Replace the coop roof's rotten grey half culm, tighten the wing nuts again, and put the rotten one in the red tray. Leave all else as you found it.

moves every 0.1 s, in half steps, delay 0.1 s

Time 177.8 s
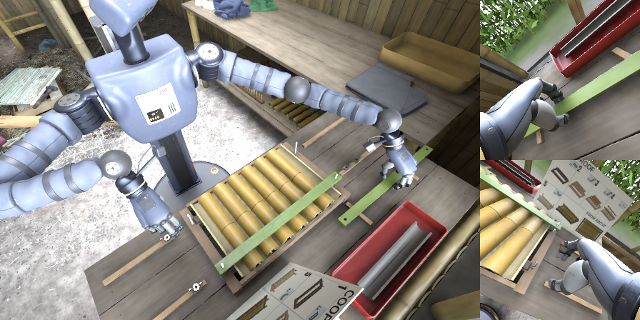C552 R439665326510599507561500421049t515515625i524579625m506579625r490540566l479539560e342618316 L615689369500600500440500580025t515473624i523433625m506433626r490460565l479461559e540642439

L500496500i498513496r500500497l501500497
L500480500r500500497l500500498
L498462500r500500497l500500498
L492450508
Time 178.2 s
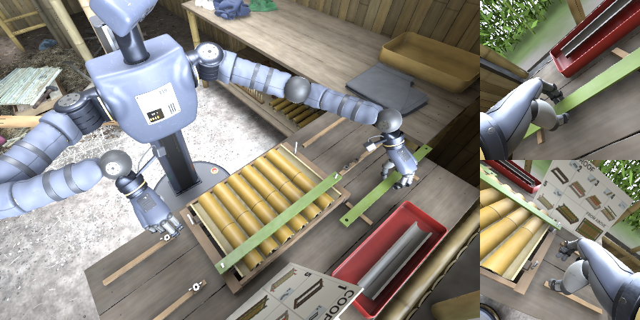C552 R439665326509599507561500421049t515515625i524579625m506579625r490540566l479539560e342618316 L615688369500600500440500580024t515473624i523433625m506433625r490460561l479461555e540642439

L479446515r500499497l500499498
L455442527e511494577
L427440533
L403450532t502472490r500499498l500499498
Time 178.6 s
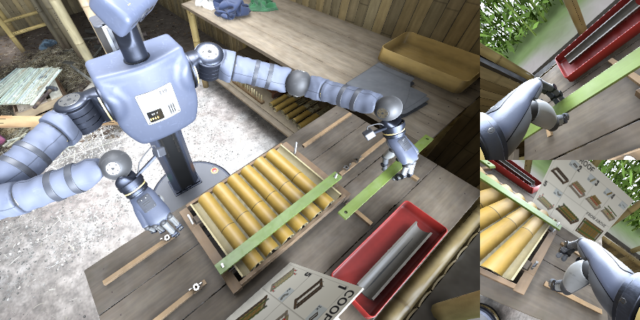C552 R439665326509599507561500421049t515515625i524579625m506579625r490540566l479539560e342618316 L610676372501600500440500580024t516472624i523433625m506433625r490459558l479460553e542640448

L387458526
L377468519
L374474514500500502500r499498499l500499500
L373480508
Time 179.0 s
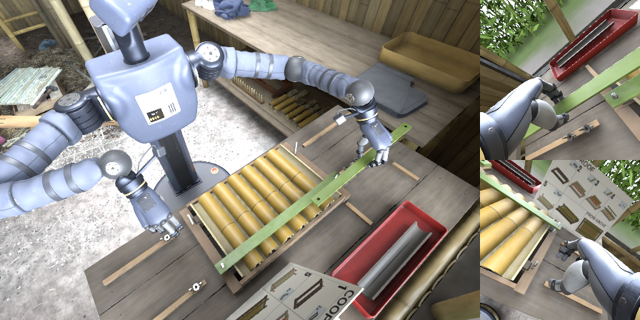C552 R439665326509599507561500421049t515515625i524579625m506579625r490540566l479539560e342618316 L587667377501600500440501580024t515472624i523433625m506433625r490458556l478459551e542639468

L372482506
L371486502
L371490500500498502500
L372494498
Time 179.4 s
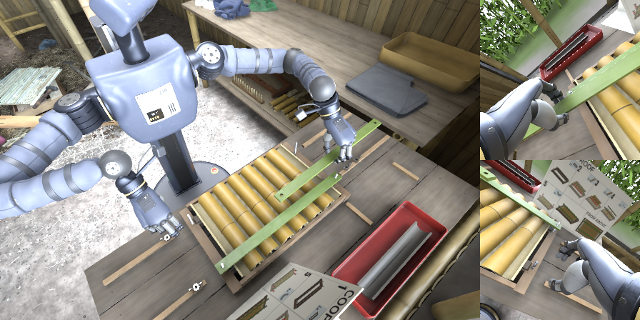C552 R439665326509599507561500421049t515515625i524579625m506579625r490540566l479539560e342618316 L560663379501600500440501580024t515473624i523433625m506433625r490457556l478458551e541637476

L372496496e504508472
L371498492
L373498490
L372502486
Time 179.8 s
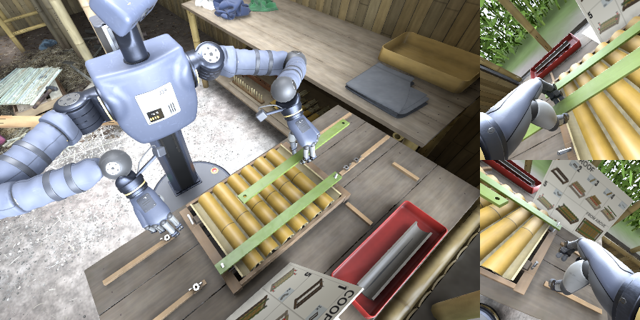C552 R439665326509599507561500421049t515515625i524579625m506579625r490540566l479539560e342618316 L532662378501600500439501579024t515473624i523433625m506433625r490457556l478458551e541639472

L374506479
L381510472e492524381
L390514467e490500383
L418518465e489486406
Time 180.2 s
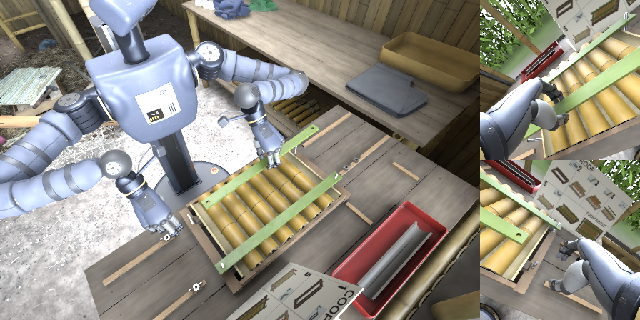C552 R439665326509599507561500421049t515515625i524579625m506579625r490540566l479539560e342618316 L506664374501600500439501579024t515473624i523433625m506433625r490457556l478458551e541646450

L448518469e489484435
L477510481e495488468
L492504494
L500500500
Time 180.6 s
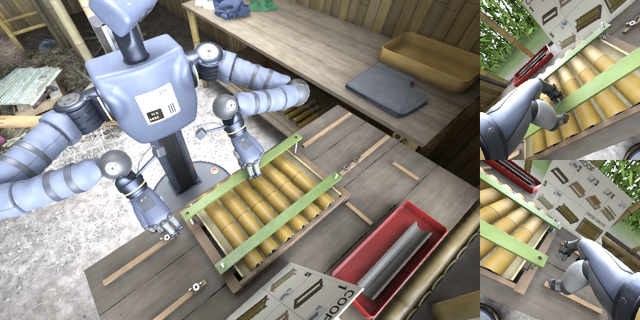C552 R439665326510599507561500421049t515515625i524579625m506579625r490540566l479539560e342618315 L493667368501600500439500579024t515473624i523433625m506434625r490457556l478458551e539643435

hold
hold
hold
R512508506502498500500t500503500i500499500m500499500
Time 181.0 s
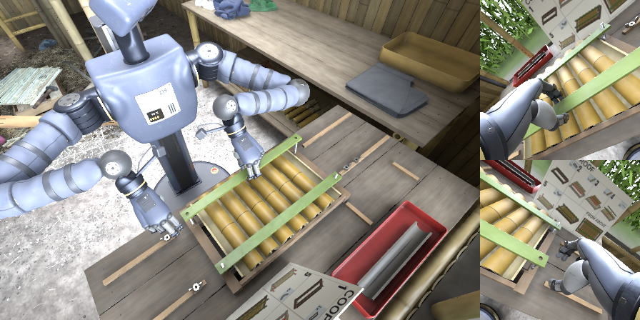C552 R439665326510599507561500421049t515515625i524579625m506579625r490540566l479539560e342618316 L493667368500600500439500579024t515473624i523433625m506434625r490457556l478458551e539643435

R525514511502496500500t500508499i500496500m500497499r500500498l500500499
R530512516t500504500i500498500m500498500r500500499l500499500 L500500500
R531506520t501509499i499495500m500495500r500500498l500500498
R528502522t500498500i500499500m500499500r500500501l500500501
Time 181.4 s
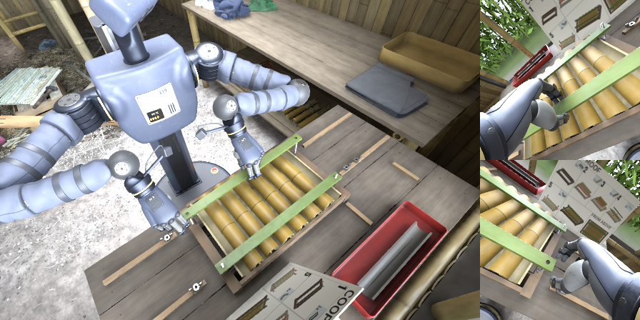C552 R444667328509599508563500422041t515520624i524576625m506577625r490540565l479539559e347620314 L493667368500600500439500579024t515473624i523433625m506434625r490457556l478458551e539643435

R525500521l500500501 L500498500500498500500
R515500513i500502500m500501500
R505500503i500501500
hold
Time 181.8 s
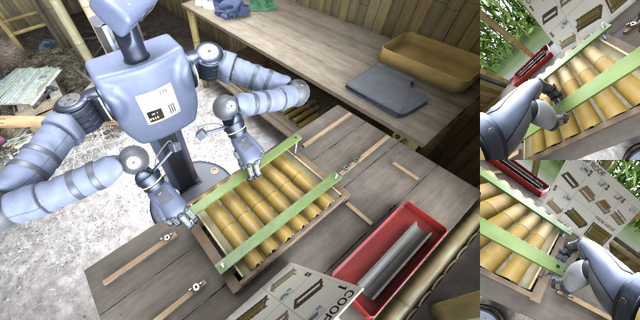C552 R449667332509599508563500422042t515519624i523575625m506576625r490540566l479539560e355620312 L493667368500600500438500579024t515473624i523433625m506434625r490457556l478458551e539643435

hold
Lt501472490i499513496
hold
hold
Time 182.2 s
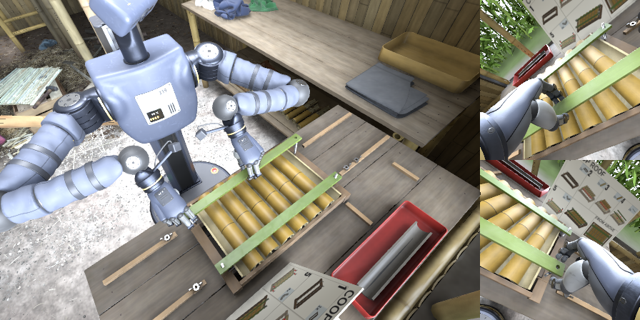C552 R449667332510599508563500422042t515518624i524575625m506576625r490540566l479539560e354620312 L493667368500600500438500579024t515473624i523433625m506433625r490457556l478458551e539643435

Rt500505500i500495500m500496500
hold
Ri500495500m500496500
Rt500503500i500495500m500496500
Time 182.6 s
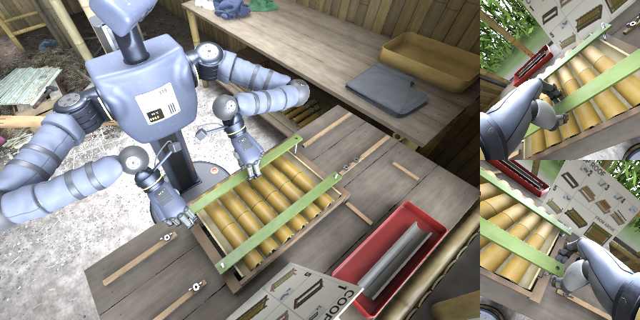C552 R448667332510599508563500422034t515522624i524571625m506572625r490540566l479539560e354620312 L493667368500600500438500579024t515473624i523433625m506433625r490457556l478458551e539643435

Rt500503500i500495500m500496500
Rt500503500i500495500m500496500
Rt500499500i500498500m500496500
Ri500501500m500496500
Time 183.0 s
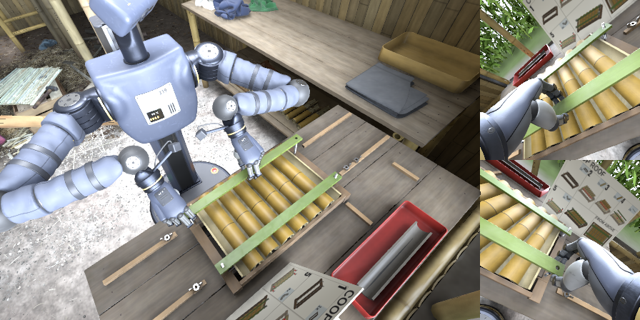C552 R448667332510599508563500422028t515523624i524566626m506567625r490540566l479539560e354620312 L493667368500600500438500579024t515473624i523433625m506433625r490457556l478458551e539643435

Ri500501500m500496500
Rt500501500i500499500m500501500
Rt501513498i499493499m500497499r500500499l500500499
Rt502523494i499488497m500492497r500500497l501500497
Rt503529490i498486495m499487494
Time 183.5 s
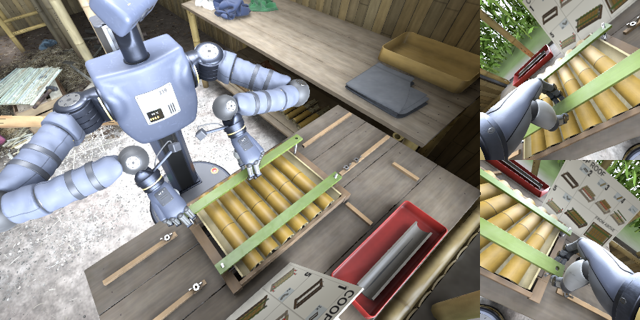C552 R448667332510599508563500422027t515524624i524566626m506566625r490540566l478539560e354620312 L493667368500600500438500579024t515473624i523433625m506433625r490457556l478458551e539643435

R500502500t502527491i498486495r500500497l501501497 L500504500
R500506502t502527491i498485495m499486494r500500497l501501497 L500510502e504494507
R500508502r500500497 L500512502e506490509
R500510502r500500497l500500498
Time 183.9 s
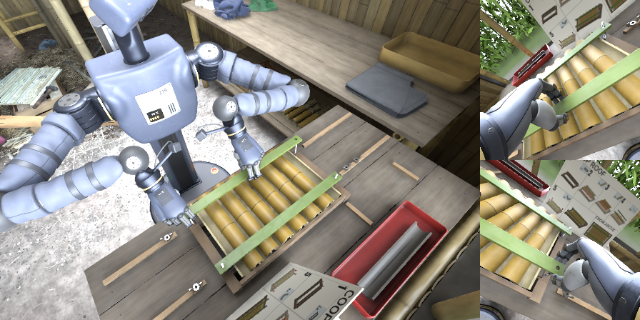C552 R449668332510599508563500422024t515526624i523565625m506565624r490540562l479540556e354620312 L493668368500600500438500579024t515473624i523433625m506433625r490457556l478458551e539643435

R498508502
Rm500487495r500501497l500500498
R500500500
hold
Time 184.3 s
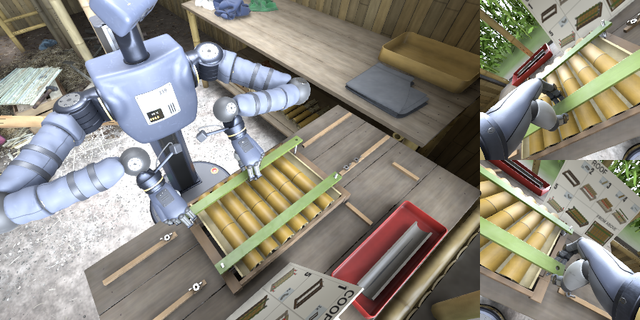C552 R448669332510599508563500422024t515525624i524565625m506565625r490540559l479540553e355621312 L493669368500600500438500579024t515473624i523433625m506433625r490457556l478458551e539642436

Rr499501499l500501499
hold
Lt503472490
Rr500501499l500501499
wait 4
R500500502
hold
hold
R500502502
hold
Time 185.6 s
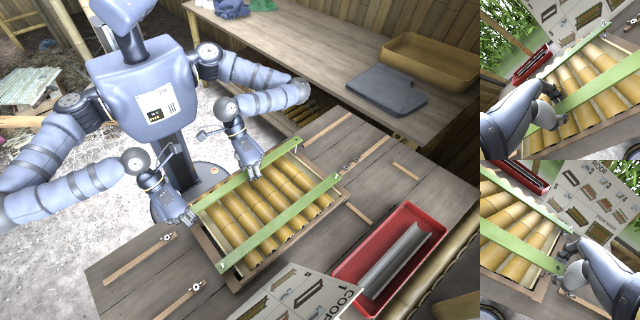C552 R449669332510599508563500422024t515525624i524565625m507565625r490542556l478542551e355621312 L493669368500600500438500579024t515473624i523433625m506433625r490457556l478458551e539642436

hold
hold
Rt503528491r500501500
hold
hold
R498498502 L500498498
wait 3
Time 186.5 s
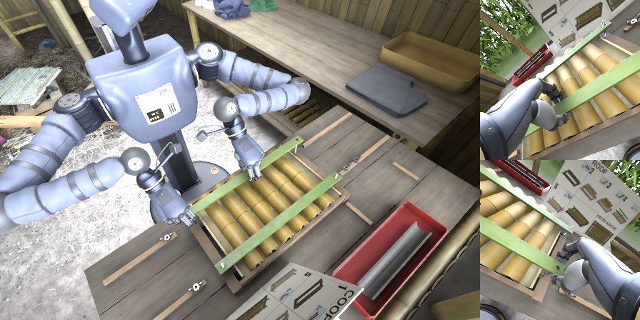C552 R448669332510599508563500422024t515525624i524565625m507565625r490543556l478542551e355621312 L494669368501600500438500579024t514473624i523433625m506433625r490457556l478458551e539642436

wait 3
R500504500 L500504500t504472490
R500508500 L500508500
R500510500 L498510500
R500510500 L498510500
hold
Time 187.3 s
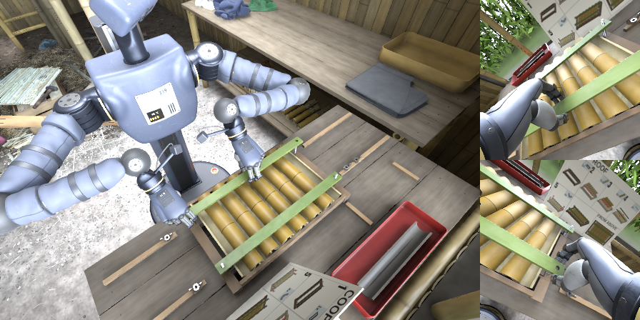C552 R448671332510599508563500422024t515525624i524565625m507565625r490543556l478542551e355622312 L494670368500600500438500579024t515473624i523433625m506433625r490457556l478458551e539643436

hold
hold
R500506502 L500506500
R500512502 L500512500
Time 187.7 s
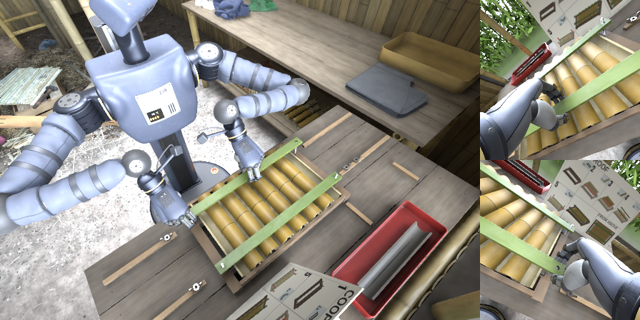C552 R448672332510599508563500422024t515525624i524565625m507565625r490543556l478542551e355623312 L493672368500600500438500579024t515473624i523433625m506433625r490457556l478458551e539643437

R500516502 L500514500
R500514500t502522494i498489497m499490497 L500514500
R500512500t501507498i499496499m500496499 L500514500
R500510500t500499500i500501500m500501500 L500512500
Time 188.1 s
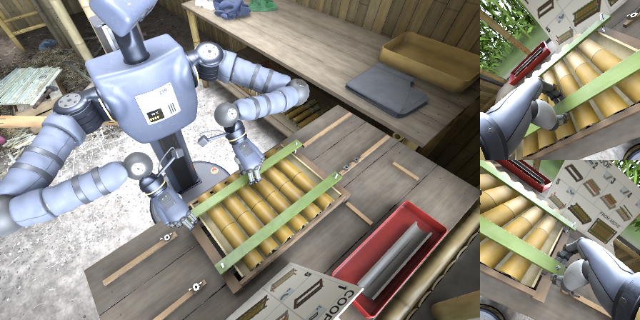C552 R448675332510599508563500422025t515525624i523565625m507565625r490543556l478542551e355624313 L493675368500600500438500579024t515473624i523433625m506433625r490457556l478458551e539645438

Rt500498500i500502500m500502500 L500510500
Rt500497500i500503500m500503500 L500506500
R500500500t500497500i500504500m500504500 L500504500
Rt500492500i500510500m500510500r500499502l500498504
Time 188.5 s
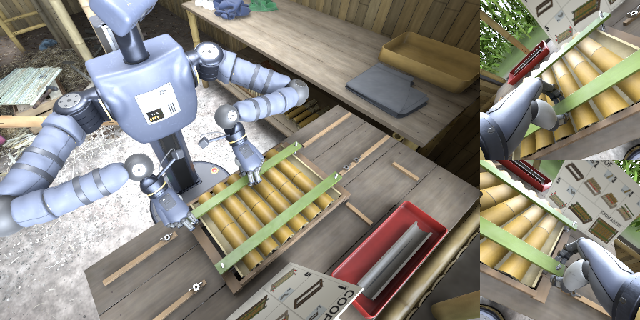C552 R448676332510599508563500422031t515522624i523568625m507568625r490543556l478542551e355625313 L493676368501600500438500579024t515473624i523434625m506434625r490457556l478458551e539646438

Rt500494500r500498506l500499503
Rr500499504l501498506
Rl501499504
Rr500500502l500500503
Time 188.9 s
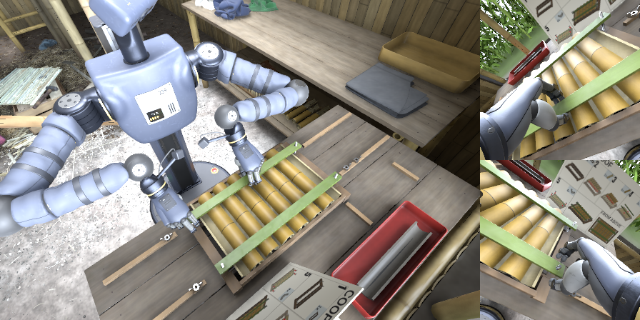C552 R448676332510599508563500422046t515516624i523577625m507577625r490541561l479539556e355625313 L493676368501600500438500579024t515473624i523434625m506434625r490457556l478458551e539646438

Rl500500502 Lt503479493i499510497m500511496
Rr500500502 Lt501493498i500503499m500504499
Rr500500502 Lt500501500i500499500m500499500
Rr500500502l501500501 Lt500502500i500498500m500498500
Rr500500502 Lt500502500i500496500m500496500
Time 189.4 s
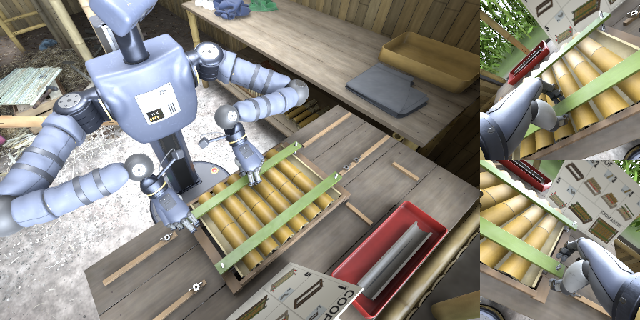C552 R448676332510599508563500422047t515515624i523577625m507577625r490541564l478539559e355625313 L493676368501600500438500579027t515475624i524432625m506433625r490457556l478458551e539646438

Lt500503500i500496500m500495500
Rr500499501 Lt500510500i500491501m500488501r500502504l501502503
Rr500499501 Lt500508500i500493500m500487501r500501503l500501503
Li500495500m500488501r500502506l500501504
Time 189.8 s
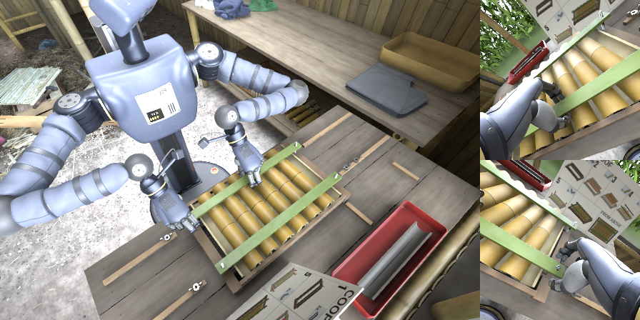C552 R448676332510599508563500422047t515515624i523577625m507577625r490541566l479539559e355625313 L493676368501600500438500579040t515482625i524425626m506427624r490458558l478459553e539646438

Lt500501500i500498500m500491501r500501504
Lr500500504
Lr500500502l501502503
Lm499498500r500500502l501502503
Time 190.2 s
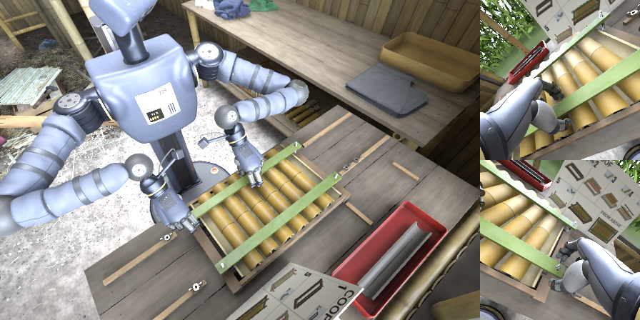C552 R448676332510599508563500422047t515515624i523577625m507577625r490540566l479539559e355625313 L493676368501600500438500579049t515484624i523423625m507418625r490459563l478460556e539646438

Lm499499500r500500502l501501503
Lm499500501r500500502
R500498500t500504500i500496500m499496500 L500498500t500496500i500504500m500502501r500501501
R500482500t500505500i500495500 L500482500t500495500i500505500m500504500r500501501
R501464496t500502500i500499500m500499500e502472500 L507466503m500505500
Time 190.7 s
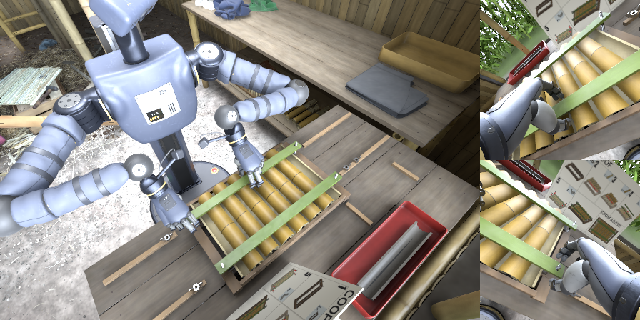C552 R448676332510599508563500422045t515516624i523576626m507576625r490540566l479539559e355625313 L493676368501600500438500579048t515484624i524423625m506418626r490459566l479461559e539646438

R507456476498500502500t500509499i500496499m500496499r500500499l500500499 L530458507m500506500
R511456448497500505500t500502500i500499500m500499500r499500500l500500501 L559462515m500505500
R518468416495500505500t500507499i500496499m500496499r500500499l500500499 L589470523t500497500i500502500m500501500
R521484393495502505500t500498500i500501500m500501500r500500501l500500501 L611480528t501490498i500505499m500503498r500499498l500499498e515460613
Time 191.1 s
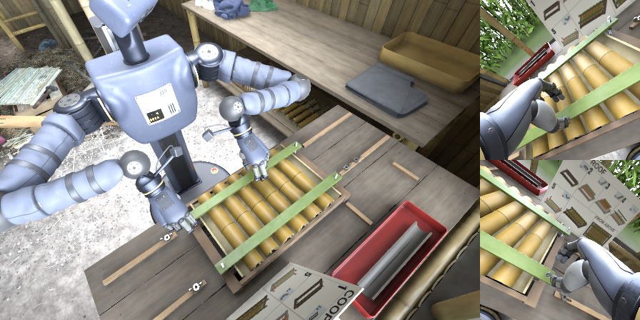C552 R449667327508599507563501422034t515523624i523572625m506572625r490540565l479539559e354619312 L500669369501600500438500579038t515480624i523427625m506425626r490460566l479461559e541641443

R523502382495502507500 L620488530t500500499i500499500m500502500r500499500l500499500e509458621
R522516380493500506500 L620492530t500503500r500500501l500500501
R519536391493500506500 L622496530
R516550406495502505500e526516496 L622498530
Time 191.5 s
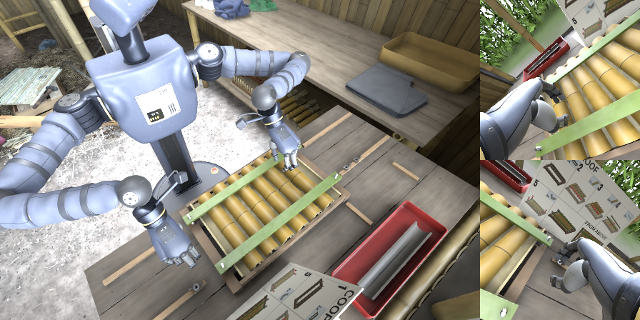C552 R454667302503600504562501422036t515522624i523573625m506573625r490540566l479539560e356619312 L524665376500600500438500579034t515477624i523428625m506427625r490459566l478461559e543633467

R511554438495502505500 L622502532
R505548468 L622504532
R502530489 L620508530
R501510496 L620510530
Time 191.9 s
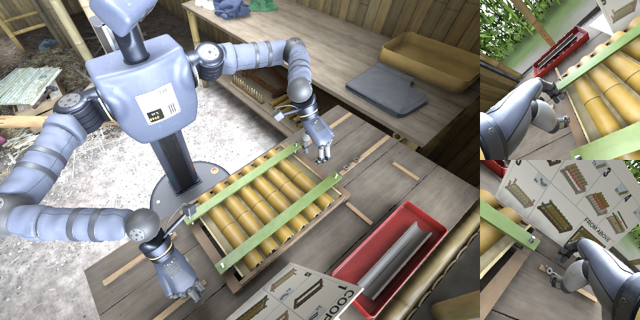C552 R456677288499600501562501421036t515522624i523573625m506573625r490540566l479539560e360623312 L551666382500600500439500579036t515479624i523427625m506427626r490460567l478461560e540628482

R500502500 L620516530
L618520531
L611530528
L598538525
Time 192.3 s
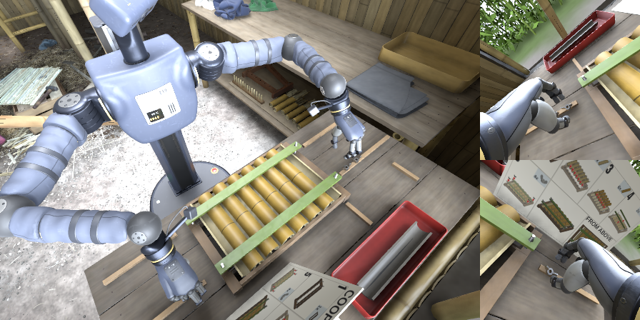C552 R457678287500600500561500421036t515522624i523573625m506573625r490540566l479539560e361623312 L577669389500600500438500579036t515479624i523427625m506427626r490460567l478461560e539628485

L572542519
L543538511
L519522504
hold
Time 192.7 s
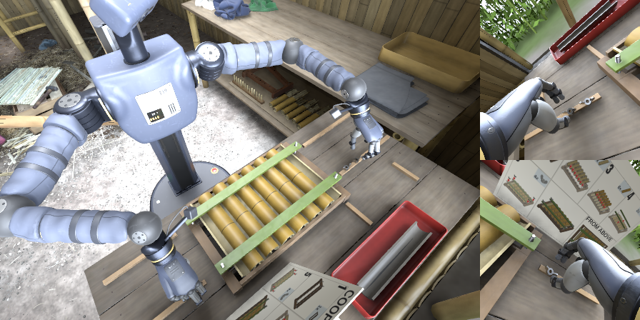C552 R457678287500600500561500421036t515522624i523573625m506573625r490540566l479539560e361623312 L593677393500600500438500579036t515479624i523427625m506427626r490460567l478461560e540630483

L498500500500500500500
hold
hold
hold
R498516500498508500500t500504500i500496500m500496500 L498514500500510500500t500499500m500501500r500500499
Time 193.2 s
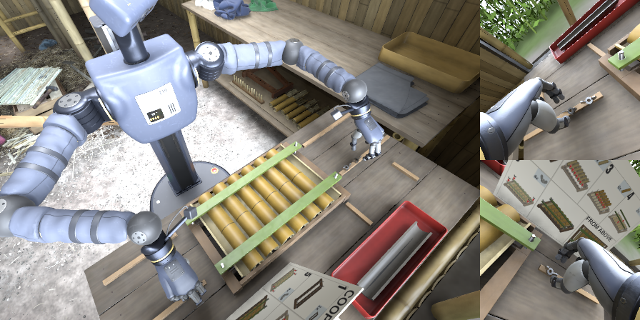C552 R457678287500600500561500421036t515522624i523573625m506573625r490540566l479539560e361623312 L594678393500600500439500579036t515479624i523427625m506427626r490460567l478461560e540631482

R496530501498514500500 L498528502500520500500t500492499i500504500m500504499r500500498l501500499
R498536500500514500500i500496500m500496500 L498536502500522500500t500497500i500503500m500504500r500500499l501500500
R498534500500510500500t500505500r500500499l500500499 L498534500500518500500t500494499i500503499m500504499
R498530500500506500500t500501500 L498530500t501485496i499508498m500508497r500500498l500500498
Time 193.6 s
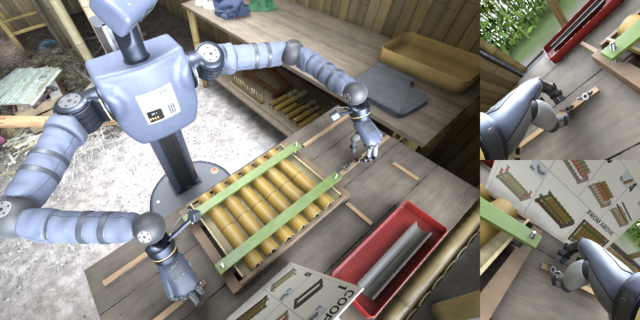C552 R456683287500600500555500417029t515525624i523569625m506569625r490540566l479539560e362626312 L593683394500600500448500585029t515474624i523430625m506431625r490460565l479461559e540632482

R498524502t500507498i500497499m500496499 L498524500t500498500i500502500m500502500r500500501l500500499
R500514502t500498500i500500501m500500501 L500516500t501492498i500505499m500505499r500500499l500500498
Ri500501501m500501501r500500501 L500506500t499509503i501497501m500496502r500500501l500500501
Lr500500501
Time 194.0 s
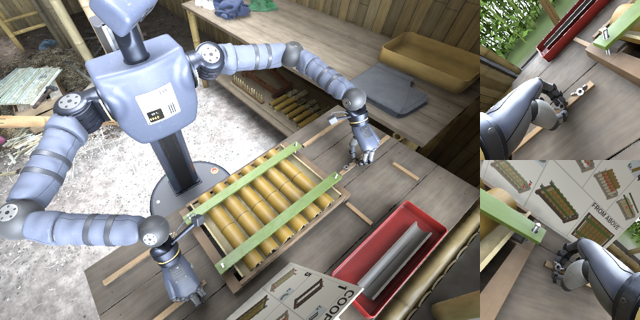C552 R456689288500600500553500415022t515530623i523567625m506566625r490540566l478539559e362629312 L593689394500600500451500587017t516467622i523435624m506436624r490460565l479461558e540633482

hold
Rt500503501i500495500m500495500 Lt500496500i500503500m500504500
Ri500494500 Lt500493500i500504500
Rt500504500i500494499m500494499 Li500504500m500505500
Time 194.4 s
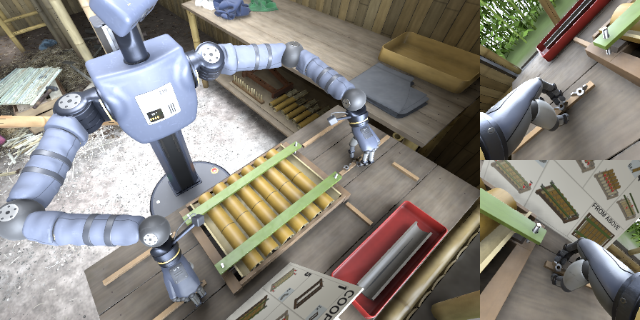C552 R456689288500600500553500415026t515526624i524567626m506567626r490540566l478539559e363629312 L593689394500600500451500587024t515473625i524433625m506433625r490460566l479461559e540633482

Rt500505500i500494500m500494500 Lt500495500i500504500m500505500
Rt500505500i500495500m500495500 Lt500495500i500504500m500505500
Rt500505500i500495500m501500500 Lt500495500i500499500m500501500
Rt500502499i500498499m500498499 L500500500500502500500t500497499i499501500m500502499
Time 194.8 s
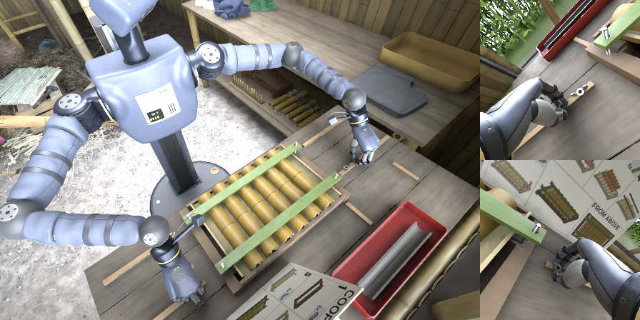C552 R456688288500600500553500415013t515532625i524559626m506560626r490540566l478539559e363629312 L593688394500600500451500587012t515465625i524437626m506439626r490460566l479461559e540633482

R498502500t500506498i499497498m500496498r500500499 Lt501493497i499504499m500504498r500500498l500500498
Rt501509497i499495498m499494498r500500497l501500497 Lt501493497i499506499r500500497l501500497
Rt501510497m499494498 Lt501490497i499507498m500506498r500500497
Rt502510497i499495499m499493498r500500497 Lt501490497i499507498m499507498r500500497l501499497
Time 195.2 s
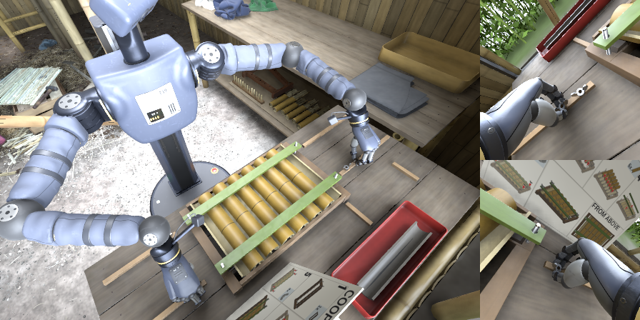C552 R456689287500600500553500415011t515533624i524558625m507560625r490540565l479539558e362629312 L593689394500600500452500588010t515464624i524437626m507440625r490460564l479461557e540633482

Rm500493497r500500497l501500498 Lr500500497
Ri499494498r500500497l501500498 Lr500500497l500500498
R500498500r500500497l500500498 L498498502t501489497i499507498r500500497l500500498
R500484502r500500497l500500498 L498484502500498500500
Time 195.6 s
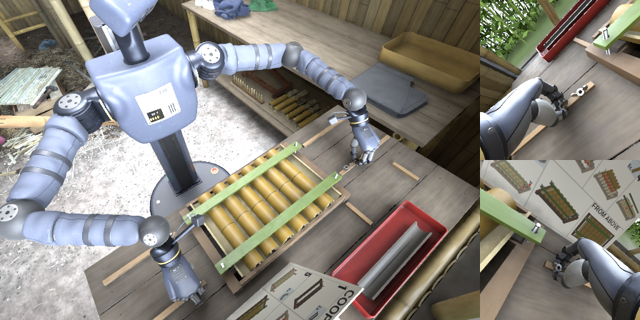C552 R456689287500600500553500415010t516534624i524558625m506560625r490540561l479539555e362629312 L593688393500600500452500588009t515464624i524438625m506441625r490460561l479460554e540633482

R500464502500494500500e496476499 L498464500500494500500t501490497r500499497l500499498e501486504
R505440503500478500500t501510497i499495498r500501498l500501498 L492442494500482500500e501480504
R514424507500462500500 L480428484500470500500e502478502
R532418515500450500500 L461424464500460500500m500504498r500499499l500499499e507490484
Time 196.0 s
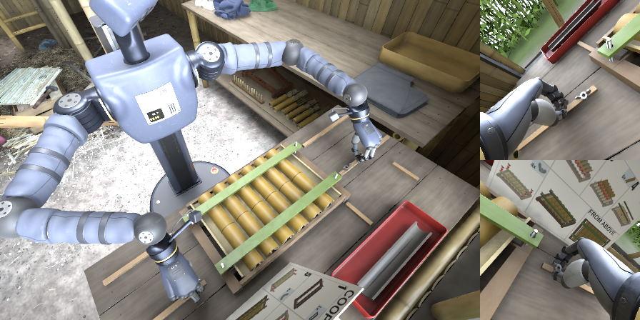C552 R457682288499600500559500419010t516533624i524557625m507559625r490540558l479540553e361624312 L593682393500600500446500584008t515463624i524438625m506442625r490459557l478459552e540631482

R550422523502444500500r499501499l500501499 L445428447500454500500e511502465
R569442534502442500500 L430444434500450500500e515510439
R576472538500446500500 L424462427500448500500r499498499e516514418
R560502531500456500500r500501499l500501499 L422484425500452500500e514516407
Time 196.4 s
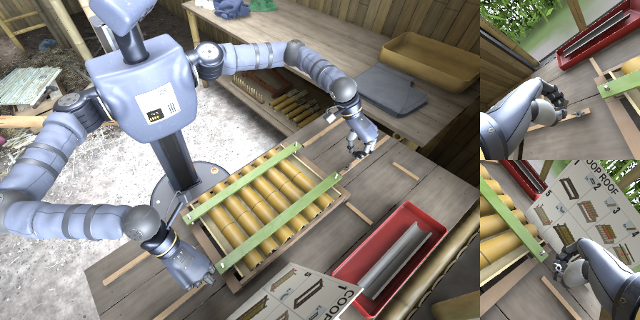C552 R467666293499600500586501448010t516533624i524557625m507559625r490541557l478541551e366618311 L582667383500600500422500563008t515463624i524438625m506443625r490458556l478458551e542630476

R539520518500470498500 L427500430500456500500
R516518509500484498500 L443512447500466500500
L461518466500476500500
L482514486502488502500
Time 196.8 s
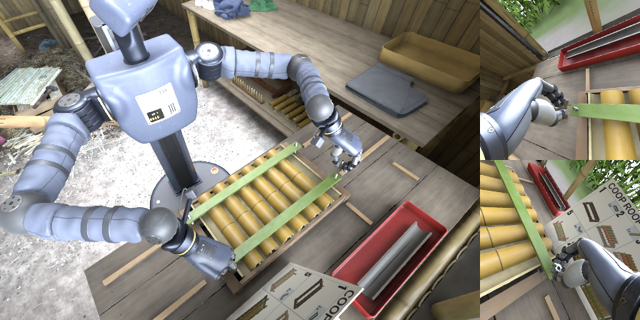C552 R476668298500600500596500470010t516533624i524557625m507559625r490542556l478542551e373620311 L567666369501600499406501535008t515463624i524438625m506443625r490457556l478458551e544634458

L495506497502496502500
hold
hold
hold
hold
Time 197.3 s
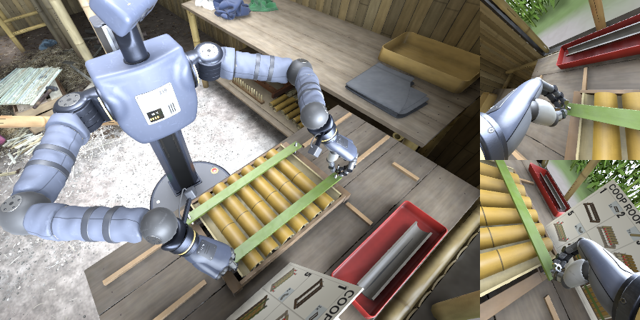C552 R476668298500600500596500471010t516533624i524557625m507559625r490542556l478542551e373620311 L565668367500600501404500529008t515463624i524438625m506443625r490457556l478458551e543635454

R500504498 L500504502t501490497i499508498m501502499
R500508498 L500510502
R498510498 L500512502
R498510500 L500512500
hold
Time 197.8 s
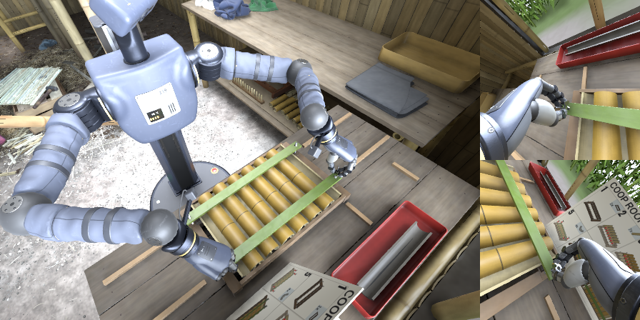C552 R476669297500600500596500470010t516533624i524557625m507559625r490542556l478542551e373621311 L565669367500600500404500530008t514463624i524438626m507442625r490457556l478458551e543636455

R500502500
hold
hold
R500508500 L498508500
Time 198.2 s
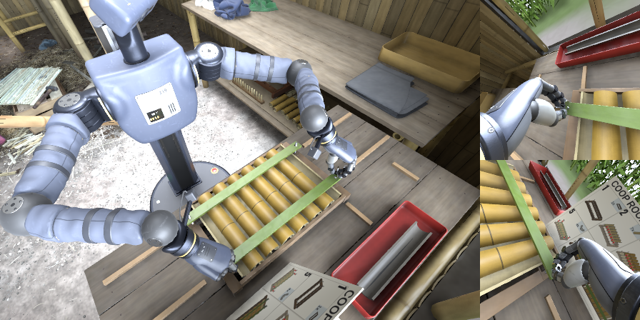C552 R476670298500600500596500470010t516533624i524557625m507559625r490542556l478542551e373621311 L565670367500600501404500530008t514463624i524438626m507442625r490457556l478458551e543636455

R500514500 L498516500
R500512500
hold
hold
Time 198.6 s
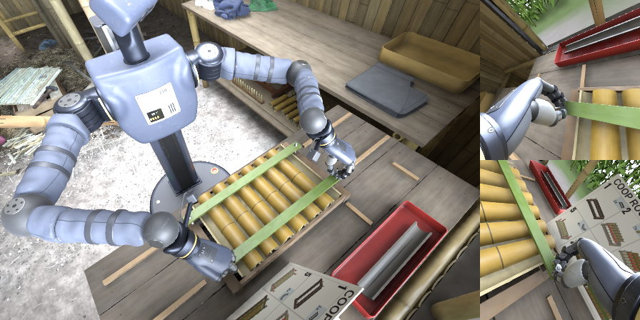C552 R476672298500600500596500471010t516533624i524557625m506559625r490542556l478542551e373622311 L565672367500600501404500529008t514463624i524438626m507442625r490457556l478458551e543637455

L500500500
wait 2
Rt500505498i499498499m500497499 Lt501495499i499504499m500501500
Rt499500500i500499500m500499500 Lt500499500i500501500m500501500
Rt500499500i500501500m500502500 Lt500501500i500498500m500498500
Rt500498500i500503500m500503500 Lt500502500i500497500m500497500
Rt500497500i500504500m500504500 Lt500504500i500496500m500496500
Rt500492500i500509500m500508500r500499502l500499501 Lt500509500i500493500m500492500r500501502l500501501
